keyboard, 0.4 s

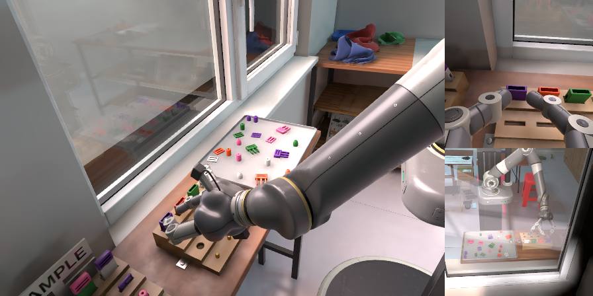R -130 455 433, -76 49 43, 49 0 87, 18, tips 0 -22 176, 30 125 157, 0 20 178, -30 125 157. Camera 552, -5 56 83, 100 8 0

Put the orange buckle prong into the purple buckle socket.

> d8 r18 w8 k3 e2 l1
